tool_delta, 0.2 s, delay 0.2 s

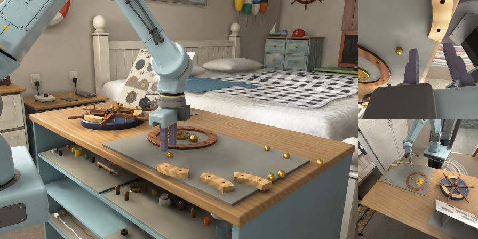R -17 256 767, 0 100 0, -42 0 -91, 36. Base. Camera 332, 0 25 97, 100 -1 0

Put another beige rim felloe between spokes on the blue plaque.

R527527522499500518500 B500500500
